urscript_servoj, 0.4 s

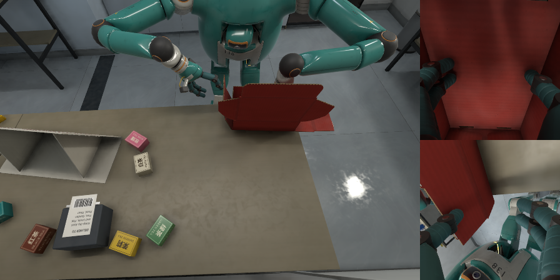R joints 67 76 -34 127 -71 68 -17, 390 -117 913, -7 61 -79, -24 -78 -58, 71, tips 0 -45 146, 12 43 147, -12 43 147. L joints 90 60 -64 120 -97 87 78, 424 124 820, 0 -6 -100, 100 -1 0, 93, tips 0 56 145, 12 -54 147, -12 -54 147. Torso joints 400. Base. Camera 959 -71 1491, -51 -6 -86, -5 100 -4
servoj([1.1732, 1.3326, -0.5977, 2.2080, -1.2450, 1.1855, -0.2914]) # right
rq_move(112) # right
set_thumb([0.000, -0.045, 0.146]) # right
set_index([0.012, 0.043, 0.147]) # right
set_middle([-0.012, 0.043, 0.147]) # right
servoj([1.5634, 1.0477, -1.1243, 2.0935, -1.6940, 1.5247, 1.3678]) # left
rq_move(67) # left
set_thumb([0.000, 0.056, 0.145]) # left
set_index([0.012, -0.054, 0.147]) # left
set_middle([-0.012, -0.054, 0.147]) # left
set_torso([0.400])
set_base([0.000, 0.000, 0.0000])

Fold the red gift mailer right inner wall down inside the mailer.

servoj([1.3012, 1.2461, -0.6540, 2.2209, -1.3701, 1.2530, -0.2801]) # right
rq_move(97) # right
set_thumb([0.000, -0.052, 0.145]) # right
set_index([0.012, 0.044, 0.147]) # right
set_middle([-0.012, 0.044, 0.147]) # right
servoj([1.5442, 1.0555, -1.1329, 2.1190, -1.7394, 1.4993, 1.3861]) # left
set_thumb([0.000, 0.055, 0.145]) # left
set_index([0.012, -0.055, 0.148]) # left
set_base([0.000, 0.000, 0.0002])
